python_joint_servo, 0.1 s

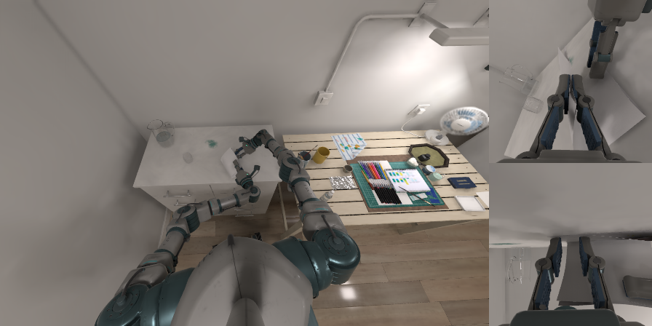R joints 67 16 -82 23 -43 73 -104, 632 -111 860, -2 82 -58, -100 -2 0, 23. L joints 49 -5 -92 74 -35 -91 -135, 551 -102 912, 98 16 -12, 0 -59 -81, 2. Torso joints 411. Base. Head -15 58. Camera 65 -21 1700, 51 -14 -85, -26 -97 0
right.servo_j([1.171, 0.273, -1.423, 0.401, -0.753, 1.279, -1.812])
right.gripper.move(0.023)
left.servo_j([0.849, -0.092, -1.607, 1.286, -0.603, -1.591, -2.363])
left.gripper.move(0.002)
torso.move(0.411)
base.move(0.000, 0.000, 0.000)
head.move(-0.262, 1.011)

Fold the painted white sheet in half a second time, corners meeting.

right.servo_j([1.171, 0.272, -1.424, 0.399, -0.754, 1.279, -1.812])
left.servo_j([0.859, -0.108, -1.582, 1.271, -0.501, -1.611, -2.508])
left.gripper.move(0.000)
head.move(-0.259, 1.012)
